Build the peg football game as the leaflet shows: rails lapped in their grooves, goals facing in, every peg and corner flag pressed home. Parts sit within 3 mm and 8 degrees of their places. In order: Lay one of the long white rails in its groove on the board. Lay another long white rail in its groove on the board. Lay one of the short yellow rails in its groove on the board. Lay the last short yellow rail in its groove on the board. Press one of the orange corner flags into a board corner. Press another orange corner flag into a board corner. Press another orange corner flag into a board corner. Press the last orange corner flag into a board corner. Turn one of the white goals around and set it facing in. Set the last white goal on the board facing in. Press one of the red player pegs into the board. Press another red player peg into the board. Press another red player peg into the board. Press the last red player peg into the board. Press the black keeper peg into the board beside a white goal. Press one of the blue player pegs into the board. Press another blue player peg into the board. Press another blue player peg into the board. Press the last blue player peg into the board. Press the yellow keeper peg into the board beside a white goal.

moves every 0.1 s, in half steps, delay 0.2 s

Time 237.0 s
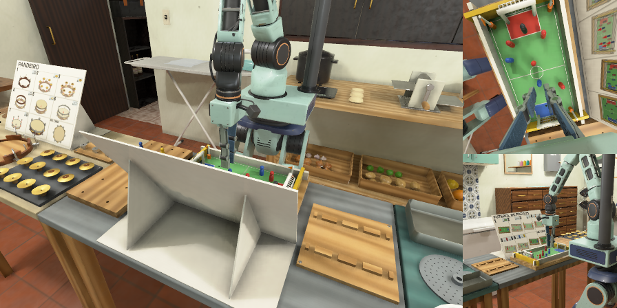C530 R496592405500600499458499409022e509453458

R413500530
R414504532500500500500
R416502535
R415500534
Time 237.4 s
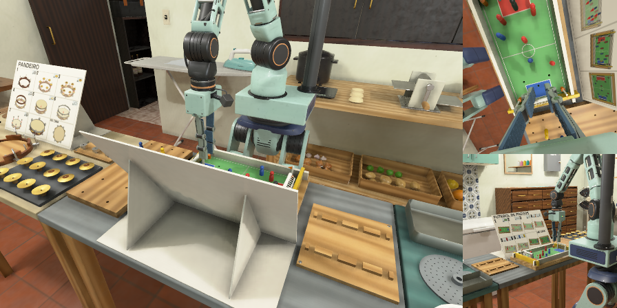C530 R478591411501600499458500409026e502454462

R417500533
R418500534
R417500533
R413502530
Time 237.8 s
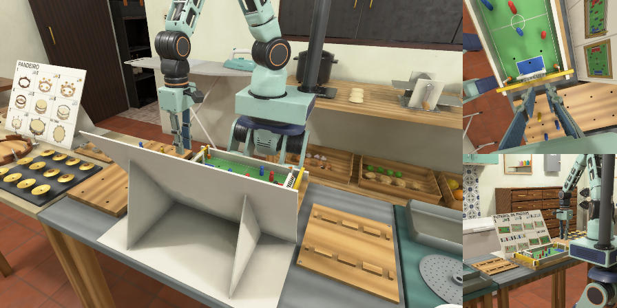C530 R460591418501600499458500409026e495456466

R412504529
R411504527
R411504530
R416508531
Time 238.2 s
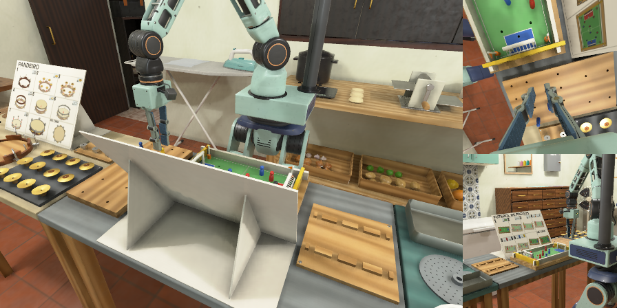C530 R441591424501600499458500409026e486461469

R433528524
R452548517
R475556508
R490554503
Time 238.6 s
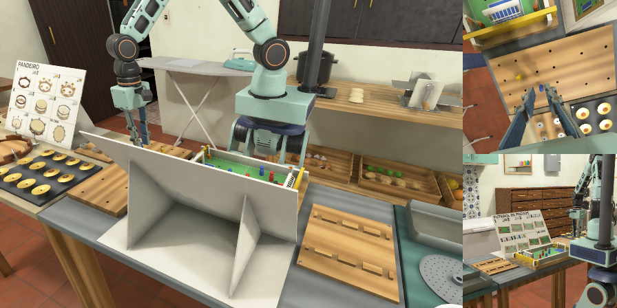C530 R426597429501600499458500409026e476468470

R500540500
R503526501
R503512501
hold
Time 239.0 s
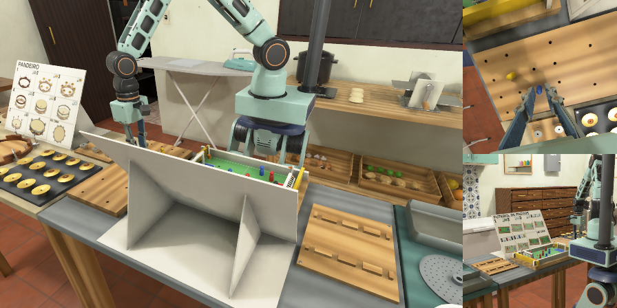C530 R425606430501600499458500409026e472473469

hold
hold
R502498499500500500495
R503496498500500500474
R503498498
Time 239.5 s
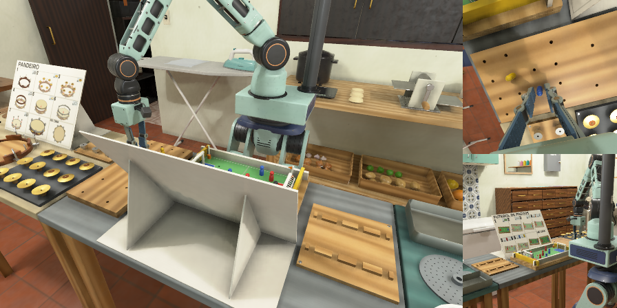C530 R425607430500600499458499409026e472473468

hold
R500500500
hold
hold
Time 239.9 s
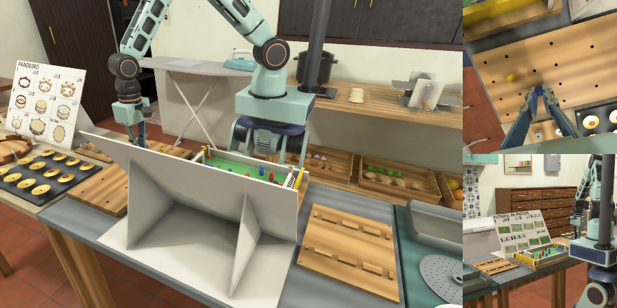C530 R426606430500600499458499409013e472473468

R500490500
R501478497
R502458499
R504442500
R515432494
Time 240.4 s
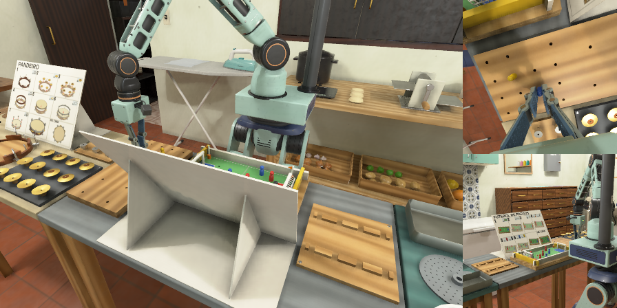C530 R426603429500600499458499409013e474470469

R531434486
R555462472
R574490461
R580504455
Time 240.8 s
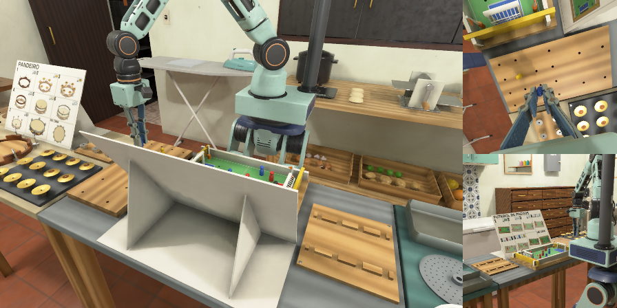C530 R431589427500600499458499409014e483462471

R580504455
R581502457
R581500457
R583500456
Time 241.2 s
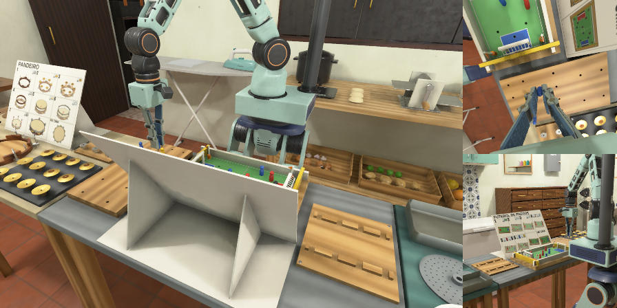C530 R448590418500600500458499409013e491459466

R581500457
R582500458
R579498456
R574510456
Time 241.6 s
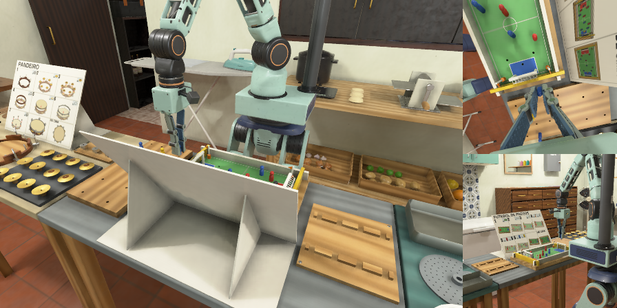C530 R466589409500600500458499409013e498456461

R567526460
R541546478
R515556494
R503548501
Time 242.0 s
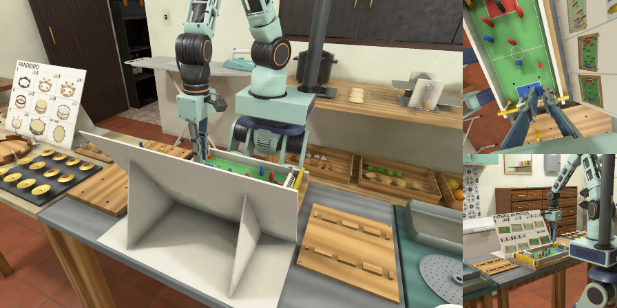C530 R482593400500600500458500409013e500458454

R502528499
R502512499
hold
hold
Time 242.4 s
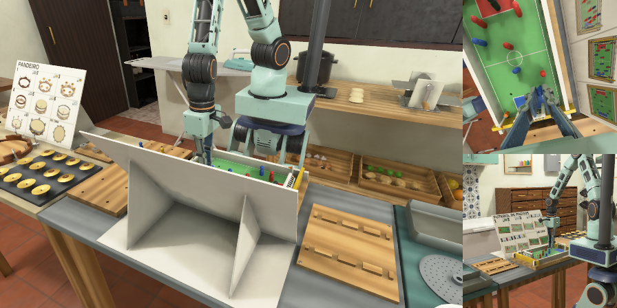C530 R483602400500600499458500409013e497461450

hold
R498500501
R497500499
R497502499
R497502499
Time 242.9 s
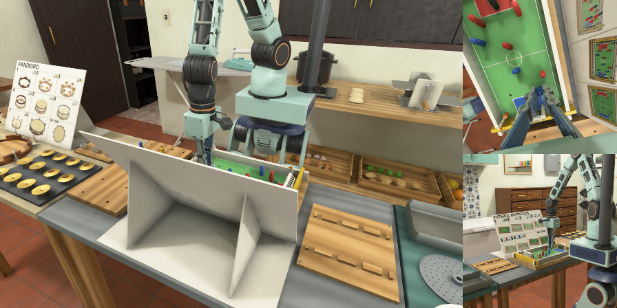C530 R482602400500600499458499409013e497461450

hold
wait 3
R500502500
hold
hold
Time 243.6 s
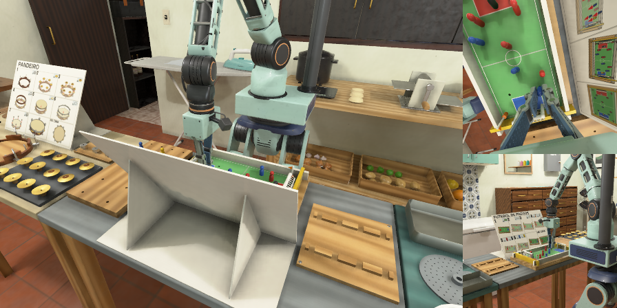C530 R482602400500600499458499409013e497461449

R500502500
R499504498
R501504497
hold
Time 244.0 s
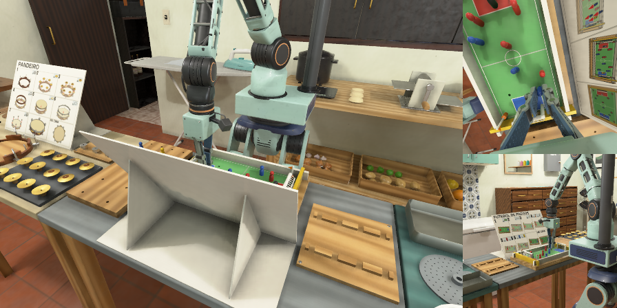C530 R482603400500600499458499409013e497462449

R501502497
R500504500
R500504500
R500504500
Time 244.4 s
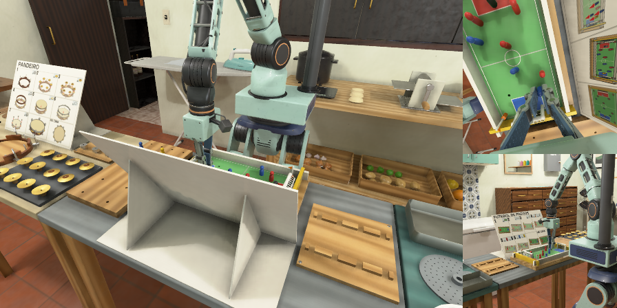C530 R482603400500600500458500409013e497462448

R500504500
R499506498
hold
hold
hold
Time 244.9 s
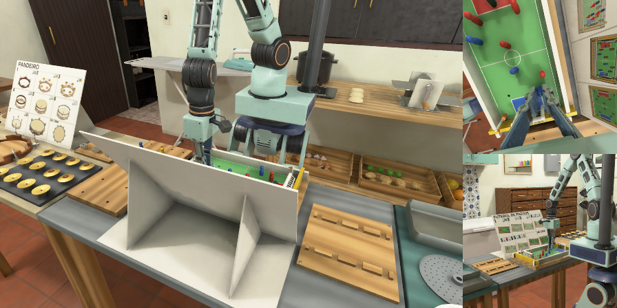C530 R482604400500600500458500409013e496462448

R500506500
hold
R500508500
hold
R502510499
R502510499
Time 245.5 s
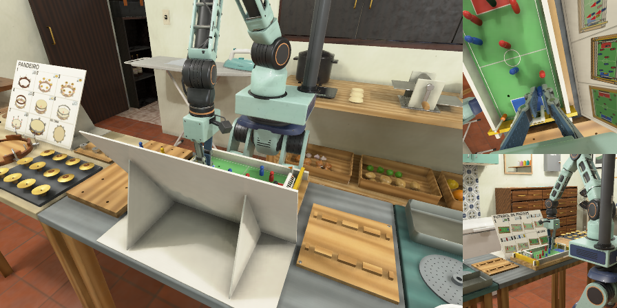C530 R482604400500600499458499409013e496462448

R502512499
R502514499
hold
R502510499
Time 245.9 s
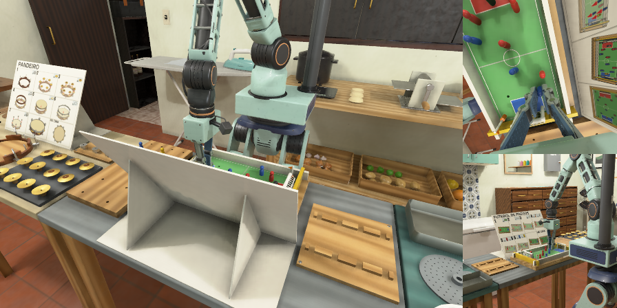C530 R482605400500600499458499409013e496463447

R502510499
R502512499
hold
R501512497
hold
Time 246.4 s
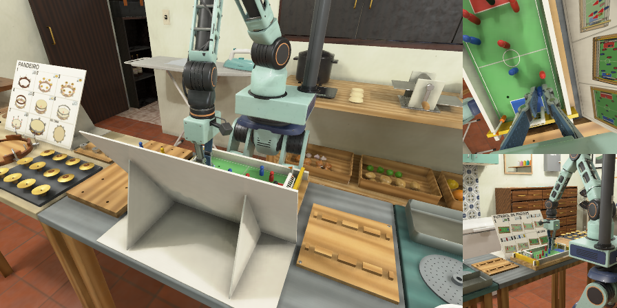C530 R482605400500600499458499409013e496463447

hold
R502506499
R502502499500500500515
R502502499500500500509
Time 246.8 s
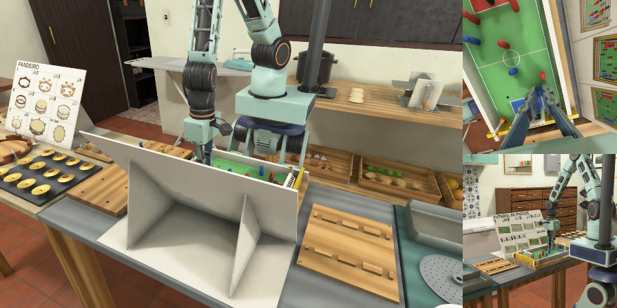C530 R482606400500600499458500409013e496463447

hold
hold
hold
hold
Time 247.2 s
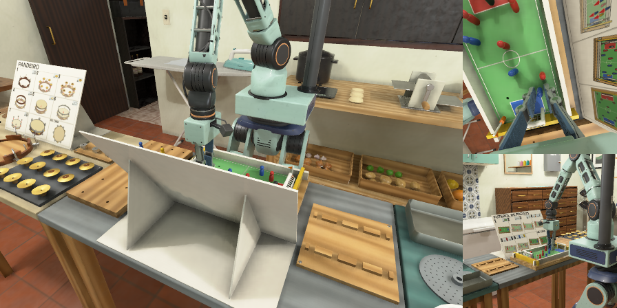C530 R482606400500600499458500409022e496463447

R500490500
R499478498
R498462501
R494448506
R477442520
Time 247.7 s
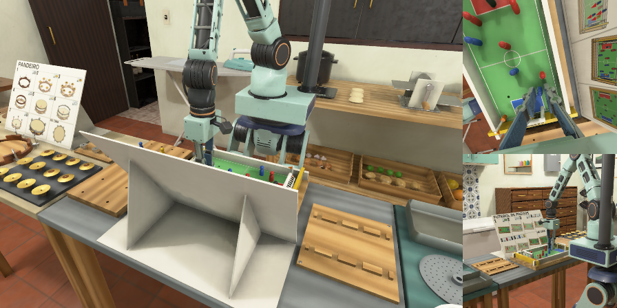C530 R482603400500600499458499409022e498461450

R457448537
R438470548
R428492554500500500505
R424502556
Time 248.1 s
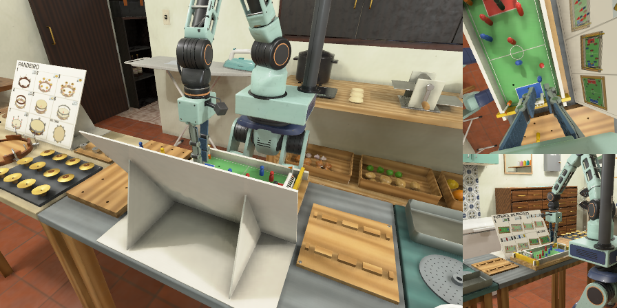C530 R475591405500600499458499409022e499456460

R422500557
R418498558
R416500559
R420500557
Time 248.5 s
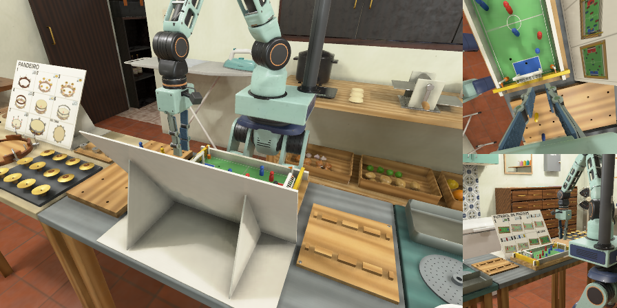C530 R459591417500600499458499409027e493457466

R425500558
R428500559500500500503
R425502563500500500503e465516535
R424504561501500502503
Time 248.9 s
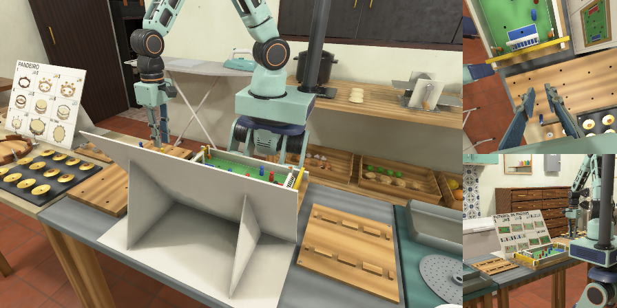C530 R441591430500600499458499409027e487460473

R430508558501500502496
R436524549
R447544540
R469558523
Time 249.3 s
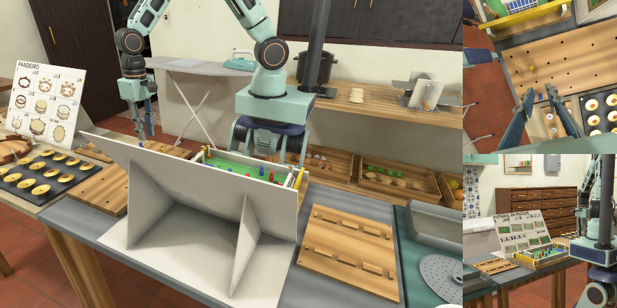C530 R426592442500600499458499409025e478465479

R489560509
R498544501
R500528500
R500512500
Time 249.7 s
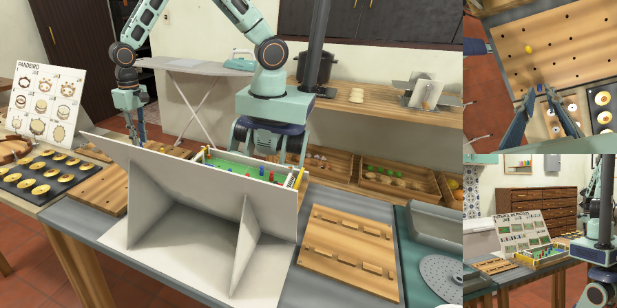C530 R420604447501600499458500409025e471472479

hold
hold
R503500498500500500495
R503500498500500500474
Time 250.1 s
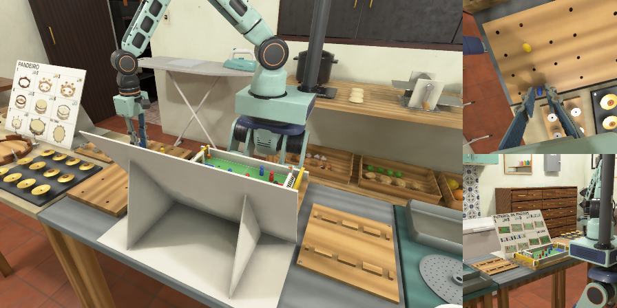C530 R420607447500600499458499409025e470472478

hold
hold
hold
hold
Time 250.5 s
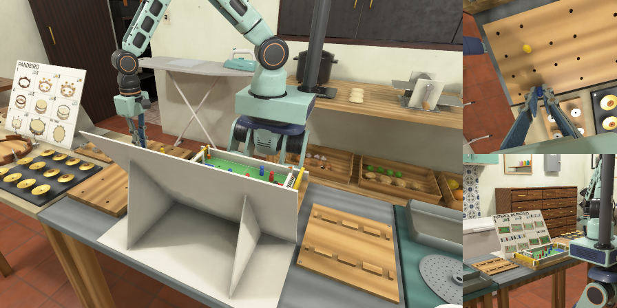C530 R420607447500600499458499409013e470472478

hold
R501492502
R501480502
R500464500
R501448497
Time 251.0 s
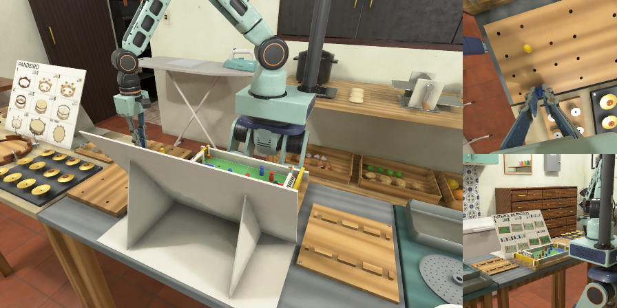C530 R420604447500600499458499409013e471471479

R504432495
R517428493
R543452482
R566480470
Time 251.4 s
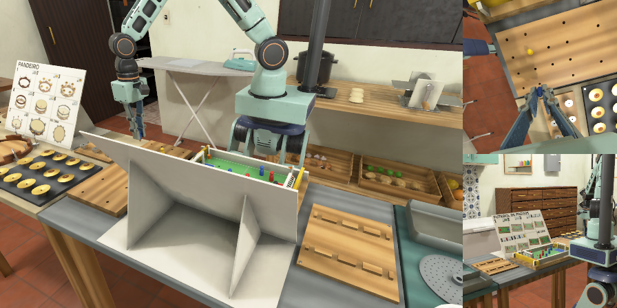C530 R422591446500600499458499409013e479464480

R579498465
R583504467
R581502468
R583498467
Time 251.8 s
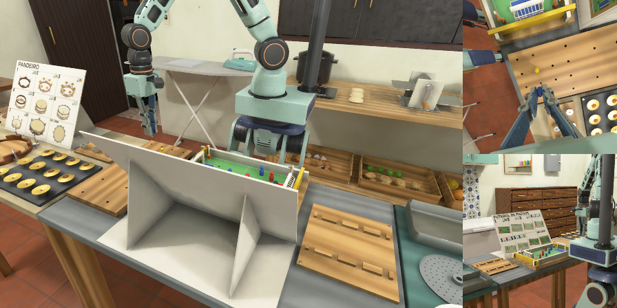C530 R438589439499600499458499409013e488458477

R585500466
R585502464
R582502466
R584502469
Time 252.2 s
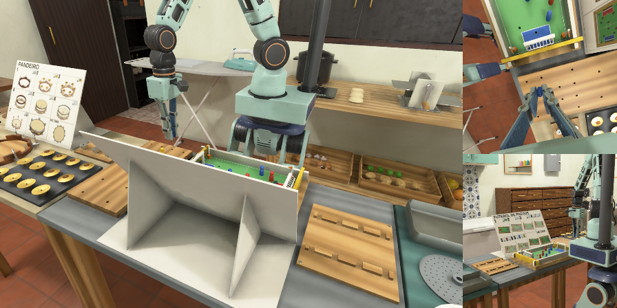C530 R456589432499600499458499409013e497453474

R582500470
R584498469
R582498466
R581504464
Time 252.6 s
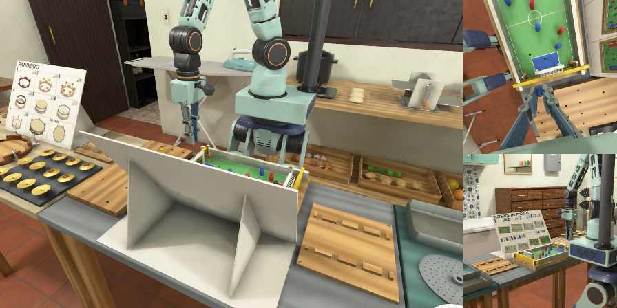C530 R474589426499600499458499409013e506450471

R568522469
R551540479
R528552488
R510552494
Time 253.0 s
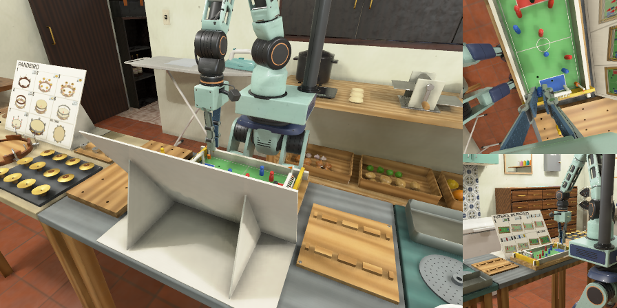C530 R489593420500600500458500409013e508451465

R503538498
R502522499
R500508500
hold
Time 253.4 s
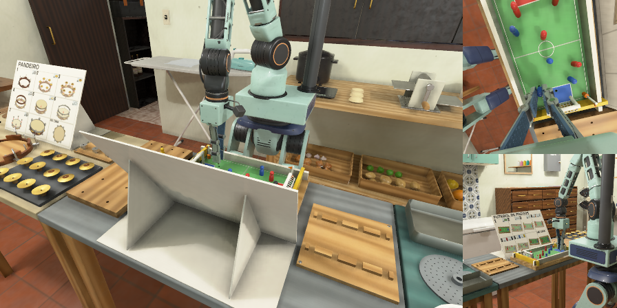C530 R491602419500600499458499409013e503455459

hold
hold
R501502502
R501504502
R501504502
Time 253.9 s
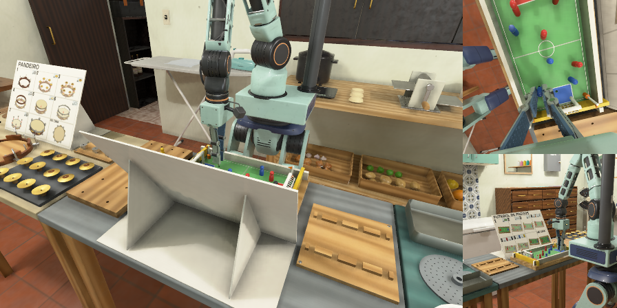C530 R491602419500600499458499409013e503455458

R501504502
hold
hold
hold
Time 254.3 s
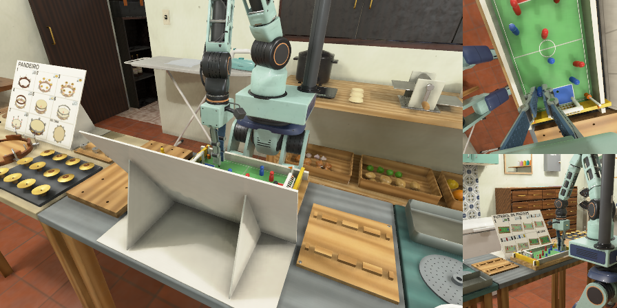C530 R491603419500600499458499409013e502455458

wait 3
R502502499
hold
R500504500
R498504501
R500504500
R501504502
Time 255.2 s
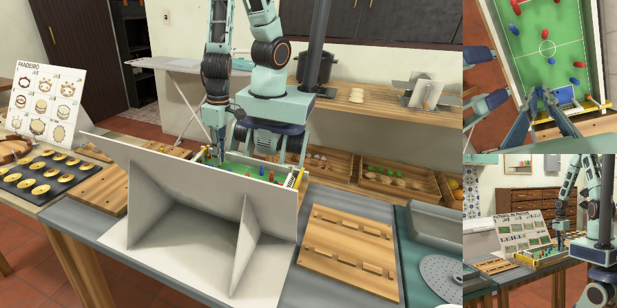C530 R491603419500600499458499409013e502455457

R501504502
R501506502
R499506503
R499506503
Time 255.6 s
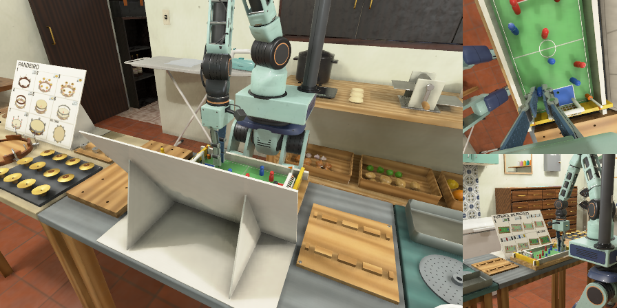C530 R491604419500600499458499409013e502456457

hold
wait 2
R499506503
R499508503
hold
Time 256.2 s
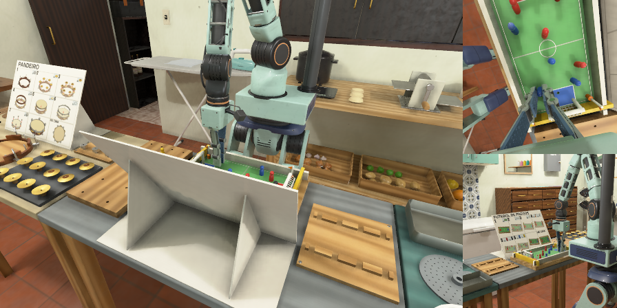C530 R491604419500600499458499409013e502456457

R501508502
R501510502
R501512502
hold
R500510500
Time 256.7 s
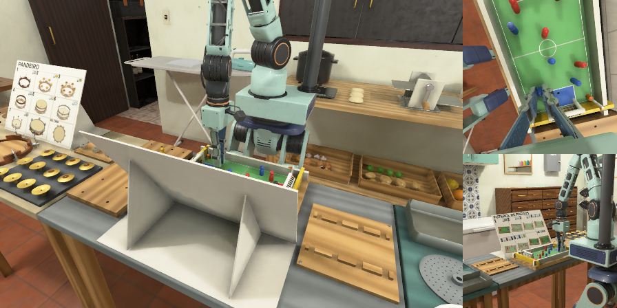C530 R491605419500600499458499409013e501456456

R500510500
R500510500
hold
R500512500
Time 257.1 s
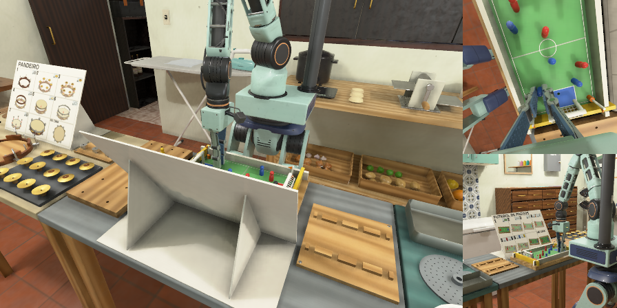C530 R491606419500600499458499409013e501457455

hold
hold
hold
R502504499
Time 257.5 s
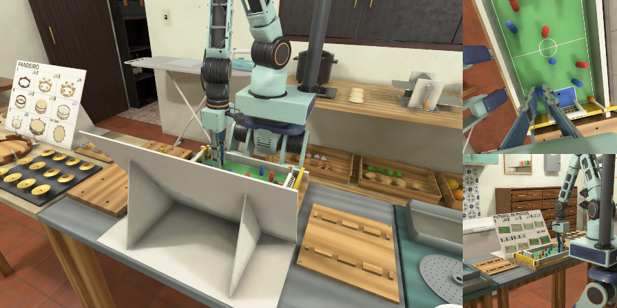C530 R491606419500600499458499409013e501457455

R503502501500500500514
R503500501500500500509
R502500499
hold
hold
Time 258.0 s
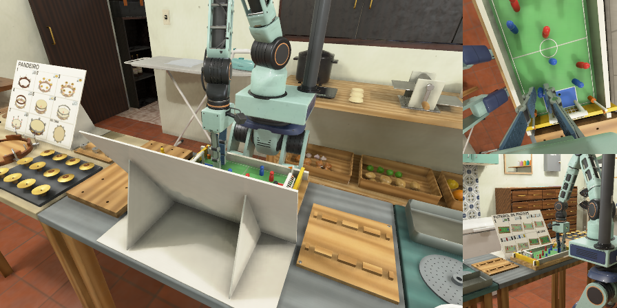C530 R492606419500600499458499409022e501457455

hold
R498490501
R499476503
R500456500
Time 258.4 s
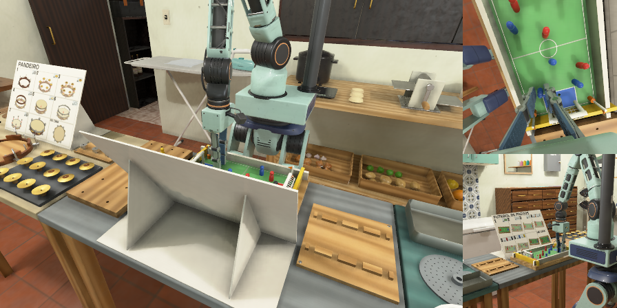C530 R491606419500600499458499409022e502456455

R496442500
R475442508
R451456520502500499505
R430476527
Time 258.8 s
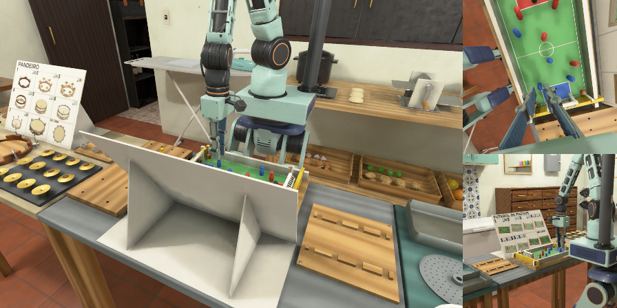C530 R489594420499600499458499409022e507451465

R421492531499500498503
R416500531
R416502531
R420502529
